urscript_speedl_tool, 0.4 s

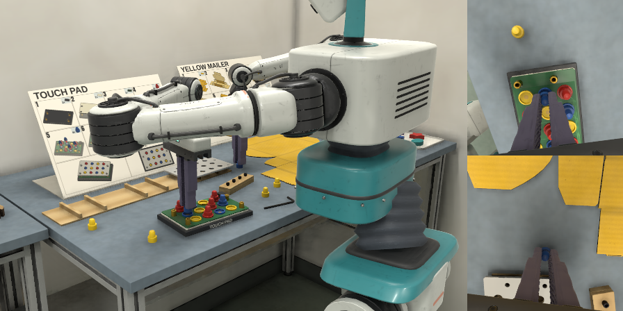R 18 508 1552, 0 100 0, 61 0 -79, 12. L -106 478 1150, 0 100 0, -61 0 79, 12. Base. Camera 1354, 0 30 95, 100 0 0

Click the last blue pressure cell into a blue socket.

speedl(in_tool([0.000, 0.000, 0.000, 0.00, 0.00, 0.00]), a=5) # right
rq_move(255) # right
speedl(in_tool([0.002, 0.005, 0.012, 0.00, 0.00, 0.00]), a=5) # left
rq_move(255) # left
set_base([0.000, 0.000, 0.000])
